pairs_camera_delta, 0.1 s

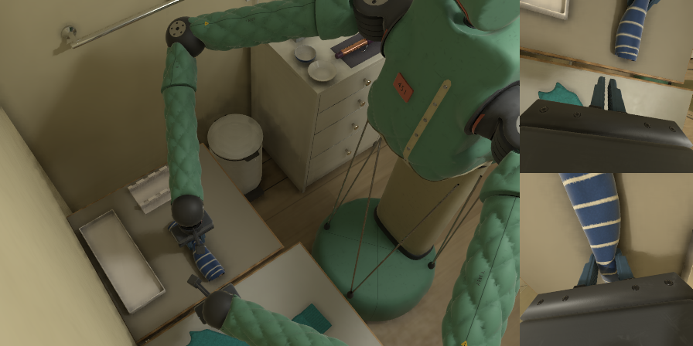R -189 206 1515, 0 52 85, -83 47 -30, 29. L -122 337 1371, -17 11 98, 83 -52 20, 7. Base. Camera 2224, 0 -53 -85

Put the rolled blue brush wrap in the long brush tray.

R: position x=+0 y=+0 z=+1 grip=-3 | L: position x=+0 y=+0 z=+0 grip=+1 | base forward=+0 left=+0 turn_left=+0.0
